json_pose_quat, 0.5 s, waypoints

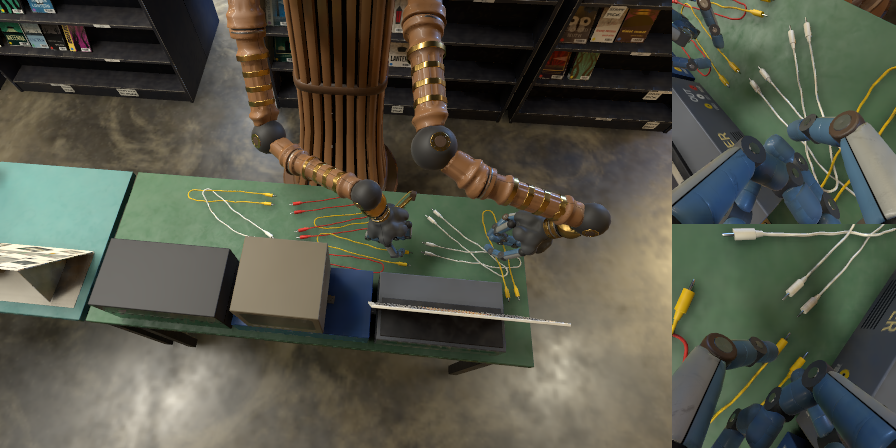R 609 256 868, 9 44 -89, 99 -8 6, 27, tips 0 -22 178, -26 0 114, 0 25 179, -34 0 132. L 607 512 936, -10 -57 -82, -98 18 0, 21, tips 0 19 176, -25 0 114, 0 -22 179, 12 0 157. Base. Camera 1098 122 2061, -41 -6 -91, -9 100 -3
{"right": {"position": [0.609, 0.256, 0.868], "rotation": [0.133, -0.711, -0.664, -0.188], "gripper": 0.027, "thumb": [0.000, -0.022, 0.178], "index": [-0.026, 0.000, 0.114], "middle": [0.000, 0.025, 0.179], "ring": [-0.034, 0.000, 0.132]}, "left": {"position": [0.607, 0.512, 0.936], "rotation": [0.232, 0.608, -0.734, 0.195], "gripper": 0.021, "thumb": [0.000, 0.019, 0.176], "index": [-0.025, 0.000, 0.114], "middle": [0.000, -0.022, 0.179], "ring": [0.012, 0.000, 0.157]}, "base": [0.000, 0.000, 0.000]}

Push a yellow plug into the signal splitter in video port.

{"right": {"position": [0.580, 0.166, 0.934], "rotation": [0.243, -0.834, -0.433, -0.241], "gripper": 0.028, "middle": [0.000, 0.024, 0.179], "ring": [-0.034, 0.001, 0.133]}, "left": {"index": [-0.025, 0.000, 0.113], "ring": [0.014, 0.000, 0.155]}}
